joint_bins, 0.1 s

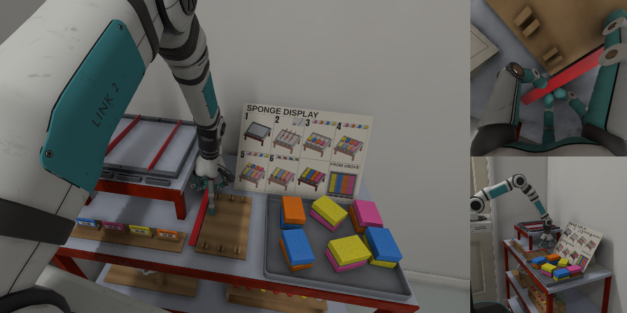R joints -6 57 92 5 31 -97, 615 68 8, -1 4 -100, -15 99 4, 17, tips 0 -18 132, 107 -35 133, 9 13 133, -10 13 132, -98 -32 140. Torso joints 758. Base. Camera 99 -156 596, 76 20 -62, 29 -96 5

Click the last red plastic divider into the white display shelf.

128 128 128 128 128 128 4 128 128 128 128 128 128 128 128 128 128 128 128 128 128 128 128 128 128 128
